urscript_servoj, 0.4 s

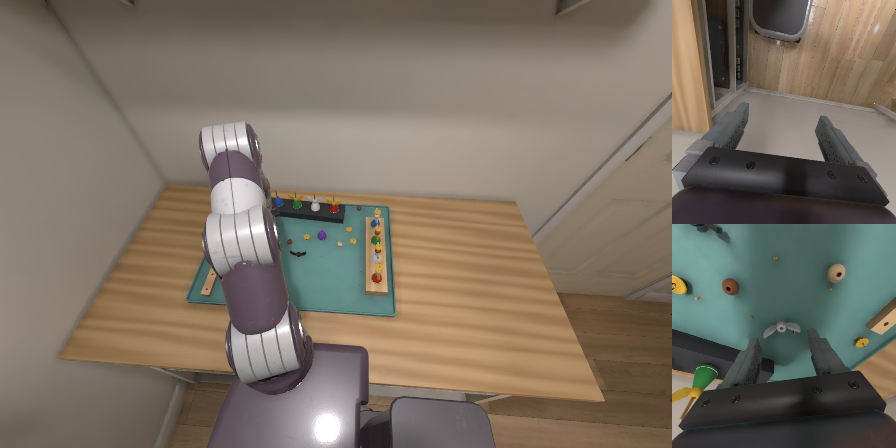R joints 71 44 20 91 13 15 -29, 223 -622 853, 12 -17 -98, 82 58 0, 64. L joints -16 6 21 99 0 54 16, 404 88 1074, 0 0 -100, 0 100 0, 94. Torso joints 723. Base. Head -86 52. Camera -53 -77 1592, 4 -61 -79, -100 -7 0
servoj([1.2387, 0.7613, 0.3462, 1.5819, 0.2288, 0.2541, -0.4999]) # right
rq_move(81) # right
servoj([-0.2819, 0.1005, 0.3693, 1.7325, 0.0006, 0.9401, 0.2816]) # left
rq_move(0) # left
set_torso([0.723])
set_base([0.000, 0.000, 0.0000])
set_head([-1.4993, 0.9093])

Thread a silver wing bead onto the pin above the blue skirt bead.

servoj([1.2432, 0.8011, 0.3603, 1.5507, 0.2530, 0.2322, -0.5297]) # right
set_base([0.000, 0.000, 0.0002])
set_head([-1.4970, 0.9087])
